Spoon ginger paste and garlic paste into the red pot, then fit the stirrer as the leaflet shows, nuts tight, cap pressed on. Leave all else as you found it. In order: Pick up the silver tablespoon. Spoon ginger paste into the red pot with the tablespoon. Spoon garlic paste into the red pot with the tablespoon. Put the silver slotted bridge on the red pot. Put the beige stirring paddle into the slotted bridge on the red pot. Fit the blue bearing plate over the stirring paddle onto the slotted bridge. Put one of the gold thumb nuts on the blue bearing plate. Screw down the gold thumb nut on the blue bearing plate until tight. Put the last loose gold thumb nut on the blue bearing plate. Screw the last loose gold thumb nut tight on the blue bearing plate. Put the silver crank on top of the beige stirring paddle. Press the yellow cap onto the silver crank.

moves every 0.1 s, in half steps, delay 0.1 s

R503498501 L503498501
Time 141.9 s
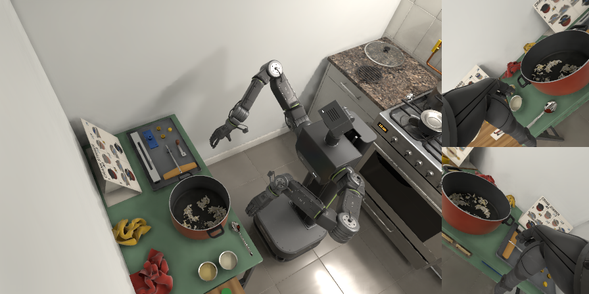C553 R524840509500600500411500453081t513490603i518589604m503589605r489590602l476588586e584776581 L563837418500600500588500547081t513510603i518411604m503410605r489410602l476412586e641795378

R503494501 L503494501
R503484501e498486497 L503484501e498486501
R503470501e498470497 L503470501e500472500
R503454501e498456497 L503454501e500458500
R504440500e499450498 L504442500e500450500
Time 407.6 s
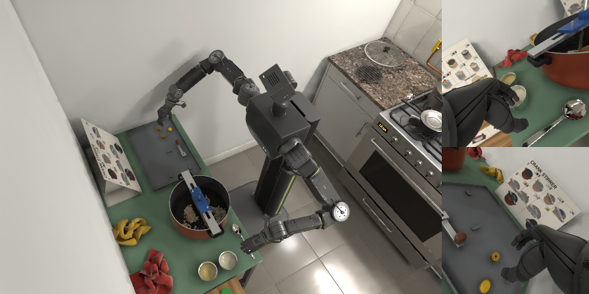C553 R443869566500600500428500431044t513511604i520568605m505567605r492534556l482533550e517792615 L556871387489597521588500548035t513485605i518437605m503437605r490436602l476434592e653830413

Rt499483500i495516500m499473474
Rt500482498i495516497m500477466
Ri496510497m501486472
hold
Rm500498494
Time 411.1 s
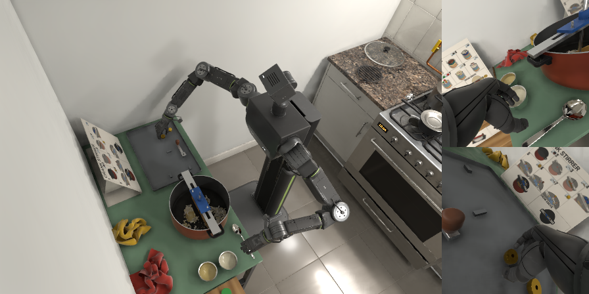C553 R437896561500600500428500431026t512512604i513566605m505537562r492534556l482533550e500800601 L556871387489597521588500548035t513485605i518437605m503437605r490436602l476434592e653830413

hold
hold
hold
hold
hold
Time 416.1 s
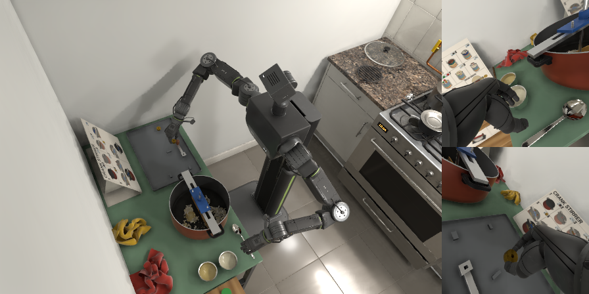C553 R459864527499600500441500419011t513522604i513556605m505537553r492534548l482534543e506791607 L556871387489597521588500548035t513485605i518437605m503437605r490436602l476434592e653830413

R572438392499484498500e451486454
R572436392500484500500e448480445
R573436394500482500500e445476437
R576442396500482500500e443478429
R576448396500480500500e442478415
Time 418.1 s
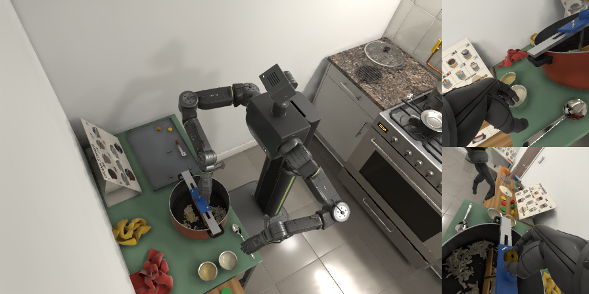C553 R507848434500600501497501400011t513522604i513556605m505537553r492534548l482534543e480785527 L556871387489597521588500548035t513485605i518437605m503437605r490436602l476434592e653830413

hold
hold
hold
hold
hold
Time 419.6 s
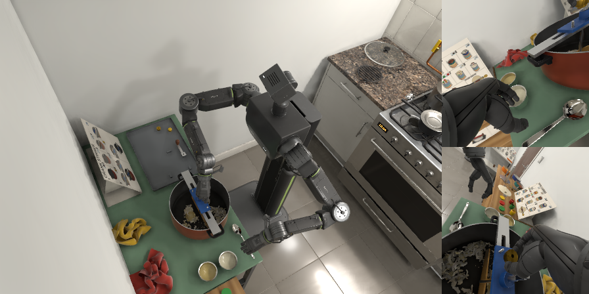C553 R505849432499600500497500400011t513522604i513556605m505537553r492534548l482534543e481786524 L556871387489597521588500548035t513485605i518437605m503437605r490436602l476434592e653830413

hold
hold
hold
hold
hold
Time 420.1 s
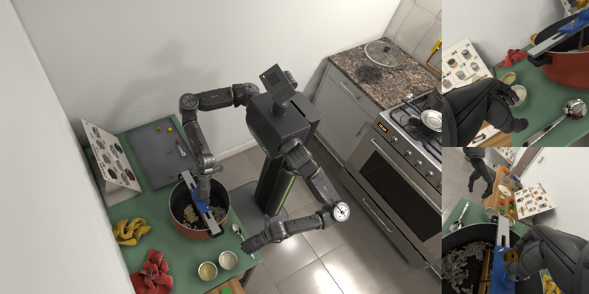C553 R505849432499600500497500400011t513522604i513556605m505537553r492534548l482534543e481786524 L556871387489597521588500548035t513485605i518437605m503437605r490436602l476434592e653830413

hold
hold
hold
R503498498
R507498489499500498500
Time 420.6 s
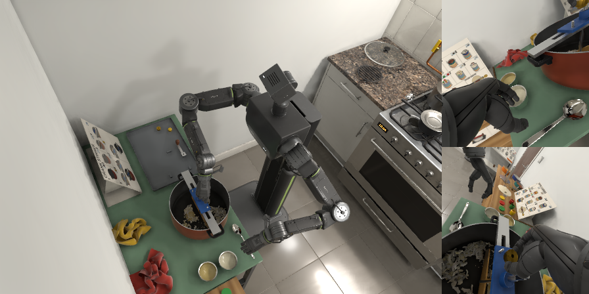C553 R505849432499600500497500400011t513522604i513556605m505537553r492534548l482534543e481786524 L556871387489597521588500548035t513485605i518437605m503437605r490436602l476434592e653830413

R514500480
R516502475
R515504478
R510506485
R506508494
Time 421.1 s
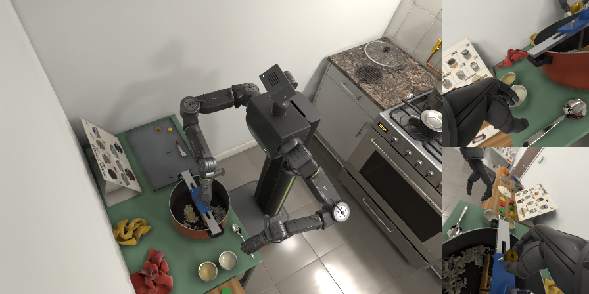C553 R507850427500600500497500400011t513522604i513556605m505537553r492534548l482534543e482788520 L556871387489597521588500548035t513485605i518437605m503437605r490436602l476434592e653830413

R501506502
R500504504
hold
hold
hold
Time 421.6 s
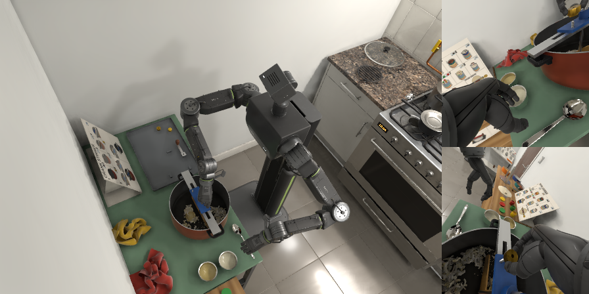C553 R508851427500600500497500400011t513522604i513556605m505537553r492534548l482534543e483789519 L556871387489597521588500548035t513485605i518437605m503437605r490436602l476434592e653830413

hold
hold
hold
hold
hold
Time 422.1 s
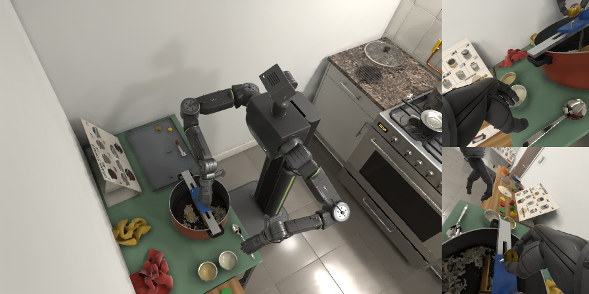C553 R508851427500600500497500400011t513522604i513556605m505537553r492534548l482534543e483789519 L556871387489597521588500548035t513485605i518437605m503437605r490436602l476434592e653830413

hold
hold
hold
hold
hold
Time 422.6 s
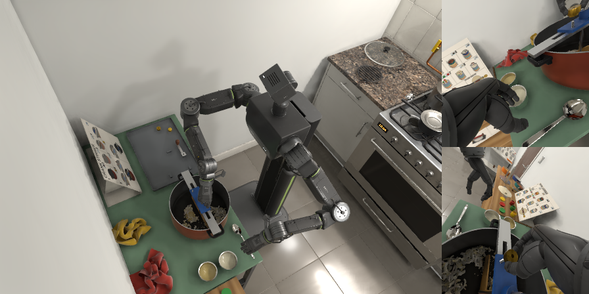C553 R508851427500600500497500400011t513522604i513556605m505537553r492534548l482534543e483789519 L556871387489597521588500548035t513485605i518437605m503437605r490436602l476434592e653830413

hold
hold
hold
hold
hold
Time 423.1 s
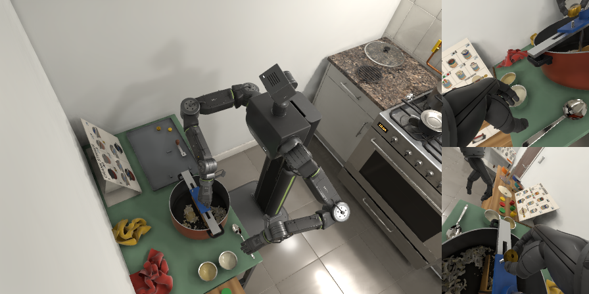C553 R508851427500600500497500400011t513522604i513556605m505537553r492534548l482534543e483789519 L556871387489597521588500548035t513485605i518437605m503437605r490436602l476434592e653830413

hold
hold
hold
hold
hold
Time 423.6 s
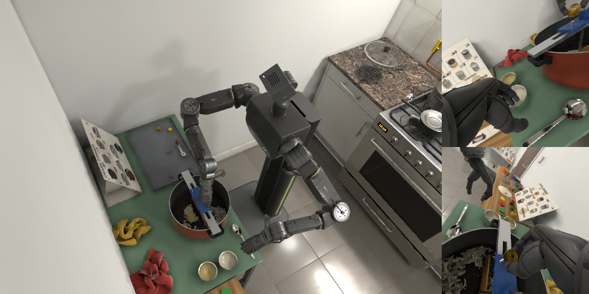C553 R508851427500600500497500400011t513522604i513556605m505537553r492534548l482534543e483789519 L556871387489597521588500548035t513485605i518437605m503437605r490436602l476434592e653830413

hold
hold
hold
hold
hold
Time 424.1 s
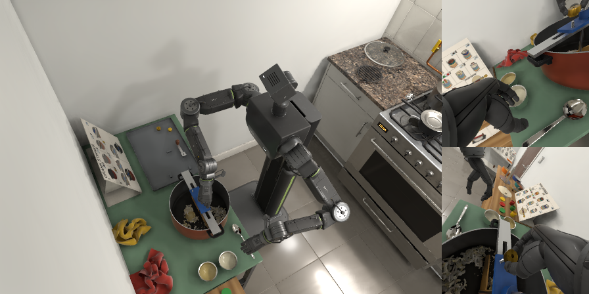C553 R508851427500600500497500400011t513522604i513556605m505537553r492534548l482534543e483789519 L556871387489597521588500548035t513485605i518437605m503437605r490436602l476434592e653830413

hold
hold
hold
hold
hold
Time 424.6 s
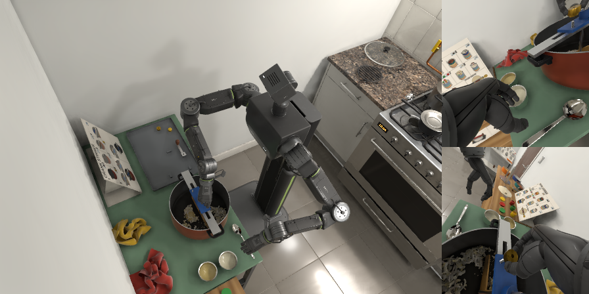C553 R508851427500600500497500400011t513522604i513556605m505537553r492534548l482534543e483789519 L556871387489597521588500548035t513485605i518437605m503437605r490436602l476434592e653830413

hold
hold
hold
hold
hold
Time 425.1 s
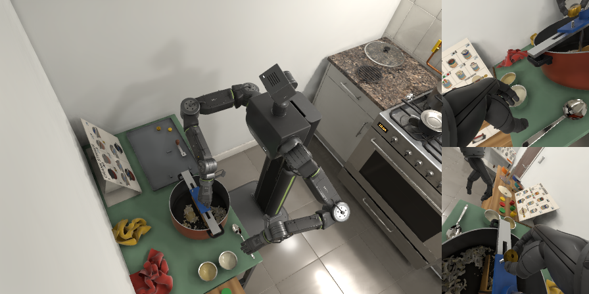C553 R508851427500600500497500400011t513522604i513556605m505537553r492534548l482534543e483789519 L556871387489597521588500548035t513485605i518437605m503437605r490436602l476434592e653830413

hold
hold
hold
hold
hold
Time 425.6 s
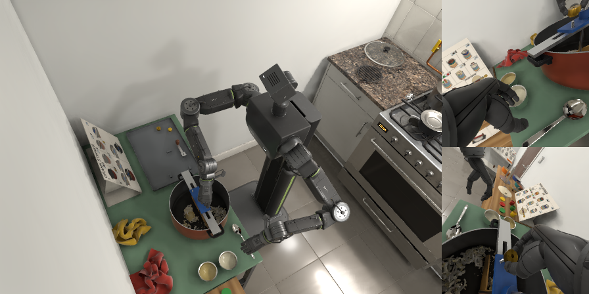C553 R508851427500600500497500400011t513522604i513556605m505537553r492534548l482534543e483789519 L556871387489597521588500548035t513485605i518437605m503437605r490436602l476434592e653830413

R501500502
R501504502e501496497
R501506502499502498500
R502506503
R502504503
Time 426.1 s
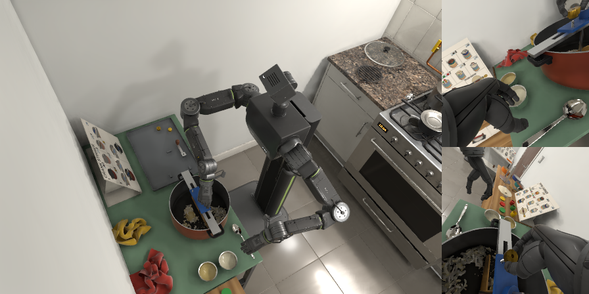C553 R508852427500600500496500400011t513522604i513556605m505537553r492534548l482534543e483789519 L556871387489597521588500548035t513485605i518437605m503437605r490436602l476434592e653830413

R502504503500500500500
R501506502
R501506502
R501508502
R501508502
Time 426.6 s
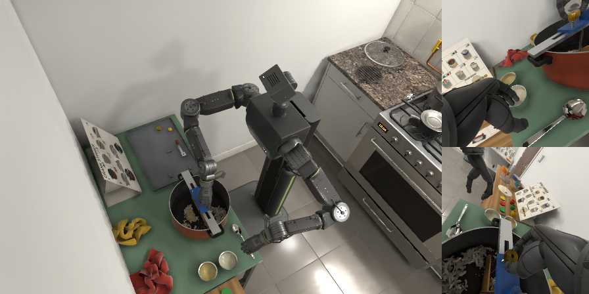C553 R508853427501600500496500400011t513522604i513556605m505537553r492534548l482534543e483789519 L556871387489597521588500548035t513485605i518437605m503437605r490436602l476434592e653830413

R501510502
R501510502
R501512502
R503512501
R503512501
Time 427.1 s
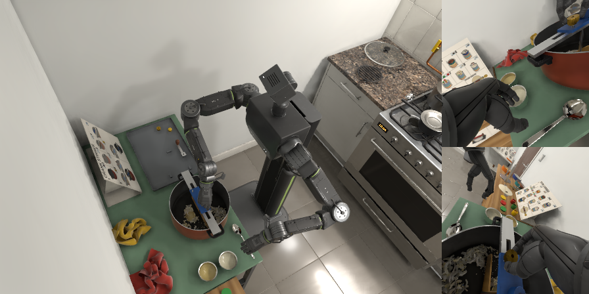C553 R508856427501600500496500400011t513522604i513556605m505537553r492534548l482534543e483791518 L556871387489597521588500548035t513485605i518437605m503437605r490436602l476434592e653830413

R503512501
hold
R502498503
hold
hold
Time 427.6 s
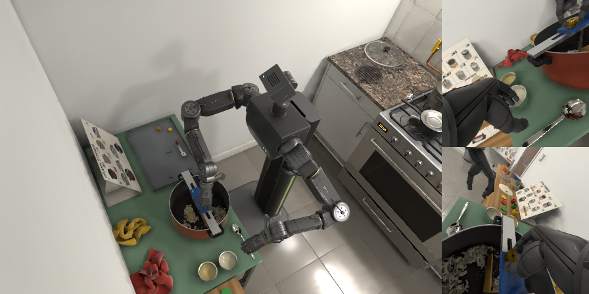C553 R508857426501600500496500400011t512522604i512556605m505537553r492534548l482534543e483792518 L557871387489597521588500548035t513485605i518437605m503437605r490436602l476434592e653830413

hold
hold
hold
hold
hold
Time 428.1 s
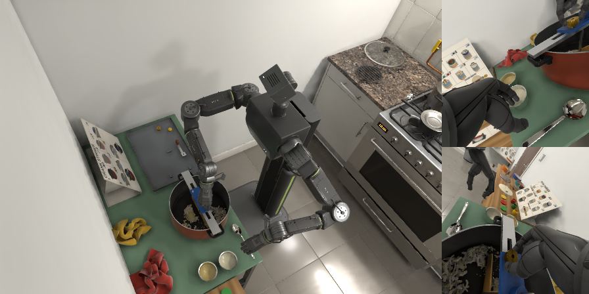C553 R508857426501600500496500400011t512522604i512556605m505537553r492534548l482534543e483792518 L556871387489597521588500548035t513485605i518437605m503437605r490436602l476434592e653830413

hold
hold
hold
hold
hold
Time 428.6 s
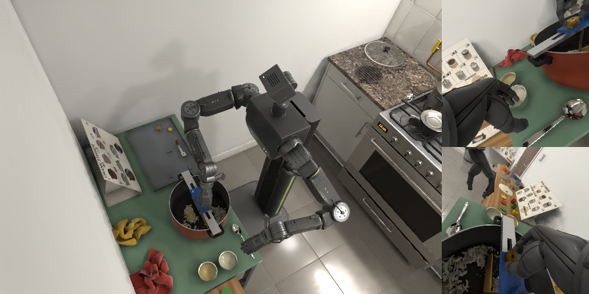C553 R508857426501600500496500400011t512522604i512556605m505537553r492534548l482534543e483792518 L556871387489597521588500548035t513485605i518437605m503437605r490436602l476434592e653830413

hold
hold
hold
hold
hold
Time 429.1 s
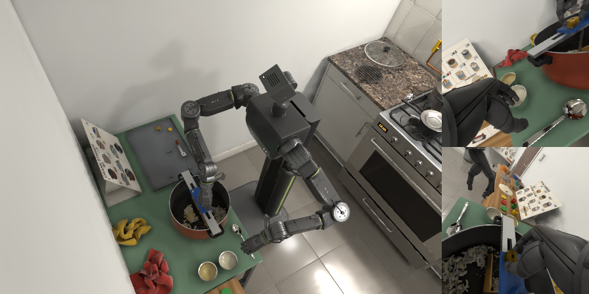C553 R508857426501600500496500400011t512522604i512556605m505537553r492534548l482534543e483792518 L556871387489597521588500548035t513485605i518437605m503437605r490436602l476434592e653830413

hold
hold
hold
hold
hold
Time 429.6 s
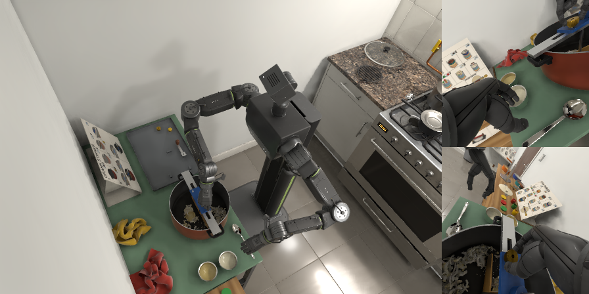C553 R508857426501600500496500400011t512522604i512556605m505537553r492534548l482534543e483792518 L556871387489597521588500548035t513485605i518437605m503437605r490436602l476434592e653830413

hold
hold
hold
hold
hold
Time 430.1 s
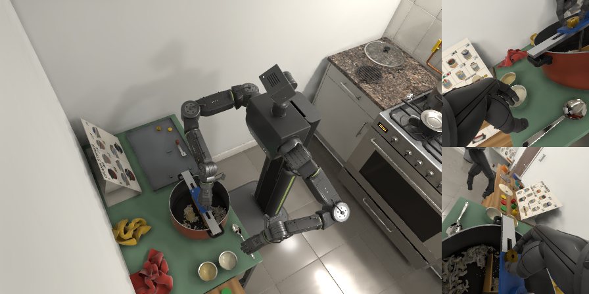C553 R508857426501600500496500400011t512522604i512556605m505537553r492534548l482534543e483792518 L556871387489597521588500548035t513485605i518437605m503437605r490436602l476434592e653830413

hold
hold
hold
Rt501508498i501493498m500501500r500501500
Rt500502500i500498500m500501500r500501500
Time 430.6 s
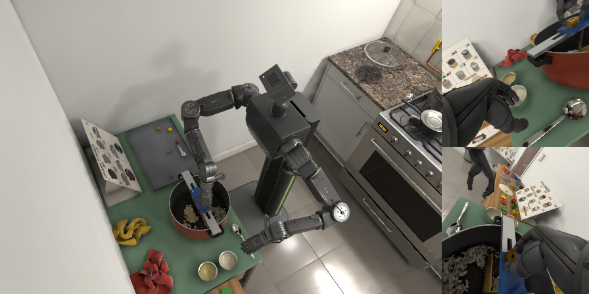C553 R508857426501600500496500400011t512522604i512556605m505537553r492534548l482534543e483792518 L556871387489597521588500548035t513485605i518437605m503437605r490436602l476434592e653830413

Rt500499500i500501500m500499500r500499500
Rt500498500i500501500m500499500r500499500
Rt500498500i500502500
Rt500498500i500502500
Rt500495500i500505500m500500502r500500501l500500501
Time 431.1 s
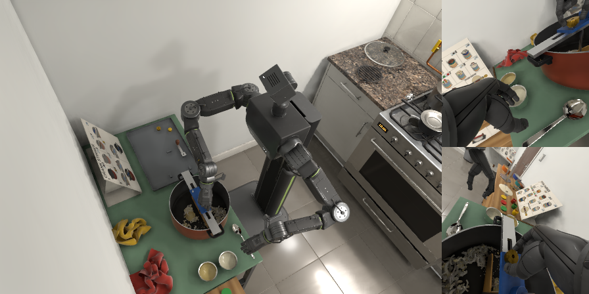C553 R508857426501600500496500400015t512520604i512558605m505536553r492534548l482534543e483792518 L557871387489597521588500548035t513485605i518437605m503437605r490436602l476434592e653830413

Rm500500505l500500503
Rm500500507r500500504l500499502
Ri500502500l500499505
Rm500500504
R499500503r500500502
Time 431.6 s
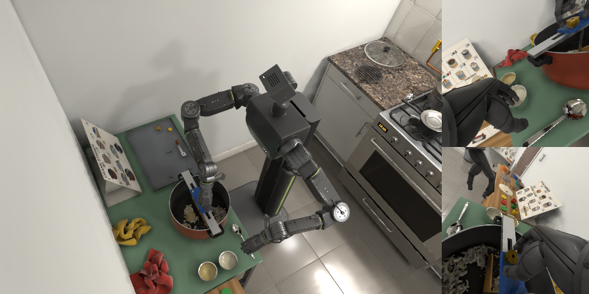C553 R508857426501600500496500400022t512515604i512563605m505536560r492534552l482533547e483792518 L556871387489597521588500548035t513485605i518437605m503437605r490436602l476434592e653830413

R498502504m500500502
Rr500500502
hold
Rr500500502l501500501
hold
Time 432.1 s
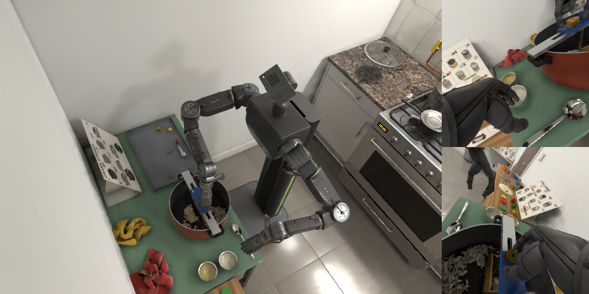C553 R508857427501600500496500400022t512515604i512564605m505536562r492534554l482533549e483792518 L556871387489597521588500548035t513485605i518437605m503437605r490436602l476434592e653830413

hold
hold
hold
hold
Rt500505500i500495500
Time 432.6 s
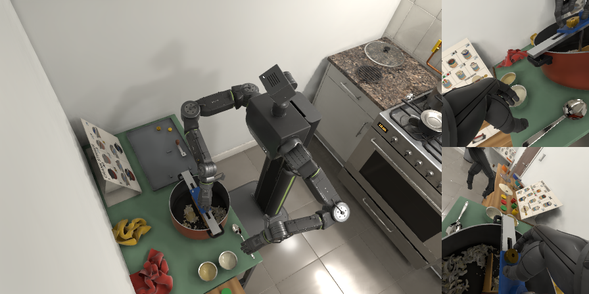C553 R508857427501600500496500400022t512515604i512564605m505536562r492534555l483533550e483792518 L556871387489597521588500548035t513485605i518437605m503437605r490436602l476434592e653830413

hold
Ri500495500
Rt500504500i500495500
Rt500504500i500495500
Ri500494500
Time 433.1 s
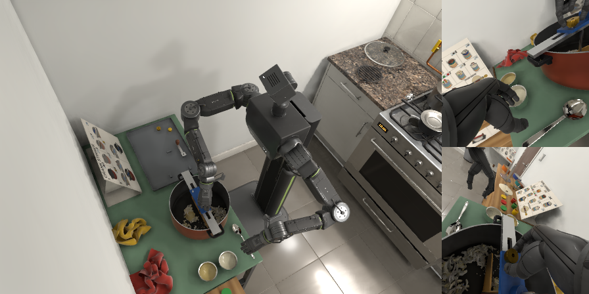C553 R508857427501600500496500400014t512520604i512558606m505536562r492534555l483533550e483792518 L556871387489597521588500548035t513485605i518437605m503437605r490436602l476434592e653830413

Rt501500500i501497500
Rt501505499i501493498m500500499r500500499l500500499
Rt501509498i502490497m500500497r500500497l500500498
hold
Rt500510498i501490498m500500497l500500498
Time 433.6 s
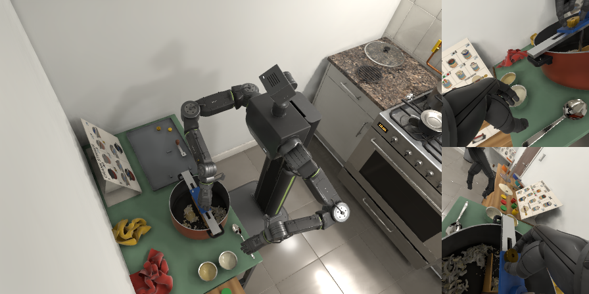C553 R508857426501600500496500400012t513522604i513556605m506536560r492534553l482533549e483792518 L556871387489597521588500548035t513485605i518437605m503437605r490436602l476434592e653830413

Rm500500497r499500498l500500498
Rt501509498r499500498
Rm500500497r500500498l500500498
hold
Ri502489497m500500497r500501498l501501498
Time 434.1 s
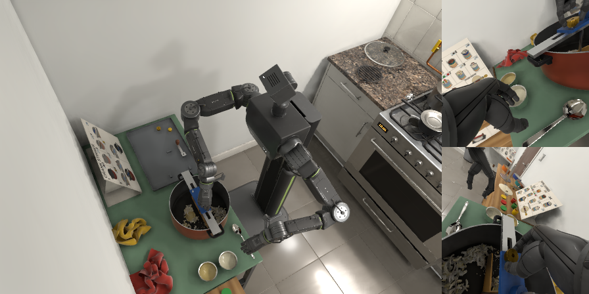C553 R508857426501600500496500400011t512522604i512556606m506536556r492534550l482533546e483792518 L556871387489597521588500548035t513485605i518437605m503437605r490436602l476434592e653830413

hold
hold
Rm500501499r500501498l500500498
hold
hold
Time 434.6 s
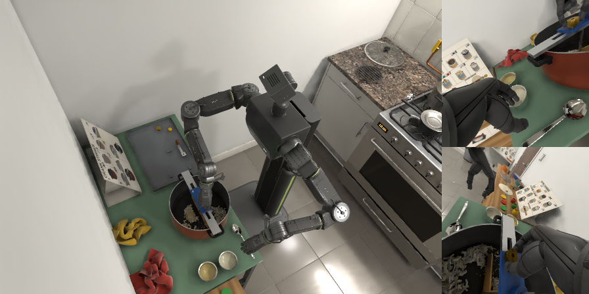C553 R508857426501600500496500400012t513522604i513556606m506537554r492535548l482534544e483792518 L556871387489597521588500548035t513485605i518437605m503437605r490436602l476434592e653830413

hold
hold
Rt501505499i501495499m500500501r500500501l500500501
Rt500496500i500504500m500500502
Rt499495500i501505500r500499502l500499502
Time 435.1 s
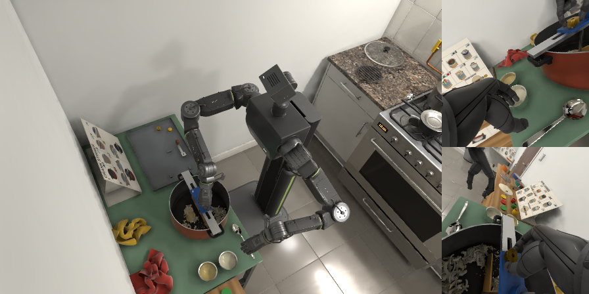C553 R508857426501600500496500400012t513522604i513556606m506537554r492535548l482534543e483792518 L556871387489597521588500548035t513485605i518437605m503437605r490436602l476434592e653830413

Rt494497500i506503500m500500502r500499502
R501498502t488501500i511498500m500500502l501500502
Rt486506500i514494500m500500502r500500502
Rt490508500i510492500m500500502
Rt497509500i503492499l500500501
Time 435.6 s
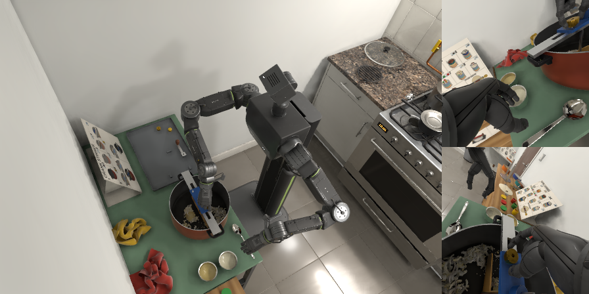C553 R508857426501600500496500400013t500521605i526556606m506537557r492534551l483534546e483792518 L556871387489597521588500548035t513485605i518437605m503437605r490436602l476434592e653830413

Rt505510499i496490498r500500501
Rt508511499i493489497m500500501
Rt509506500i494492498
Rt509505500
Rt509505499i494493497l500500501
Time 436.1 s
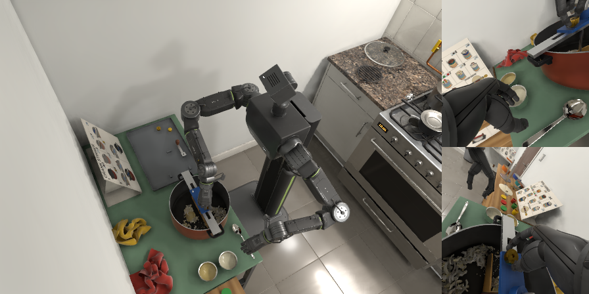C553 R508857426501600500496500400003t500528605i525551606m506537558r492534552l482534547e483792518 L557871387489597521588500548035t513485605i518437605m503437605r490436602l476434592e653830413

Rt510505499i494493497r500500501
Rt510506498i493493497
Rt510507498i493492497
Rt510508497i493491497
Rt510509497
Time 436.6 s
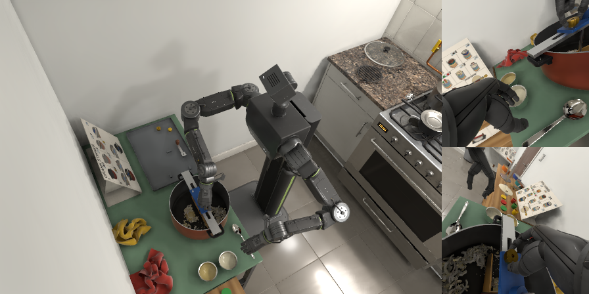C553 R508857426501600500496500400010t507524605i518555606m506537559r492534553l482534548e483792518 L556871387489597521588500548035t513485605i518437605m503437605r490436602l476434592e653830413

hold
Rt503499500i498501500m500500501
Rt502496500i499504500
Rt501495500i499505500
Rt497497500i503503500
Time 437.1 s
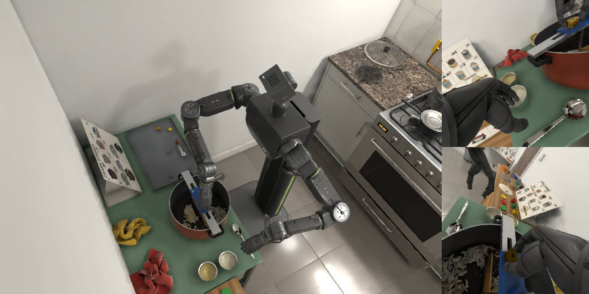C553 R508857426501600500496500400015t514520605i512558606m506537559r492534553l482534548e483792518 L556871387489597521588500548035t513485605i518437605m503437605r490436602l476434592e653830413

Rt490500500i509500500
Rt485505500i514495500
Rt485507500i513493500
Rt493508500i507492500
Rt502510500i499491499
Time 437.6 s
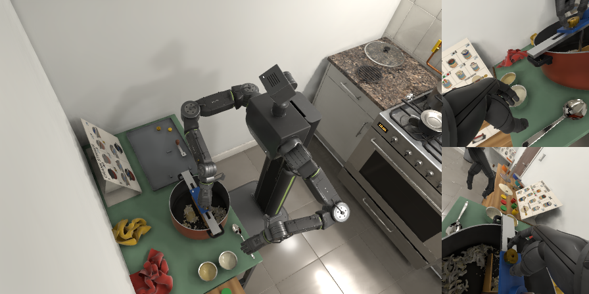C553 R508857426501600500496500400011t498522605i527555606m506537559r492534553l482534548e483792518 L556871387489597521588500548035t513485605i518437605m503437605r490436602l476434592e653830413

Rt508512499i494489497
Rt510508500i494491498
Ri494492498
Rt509505499
Rt509505499i493493497
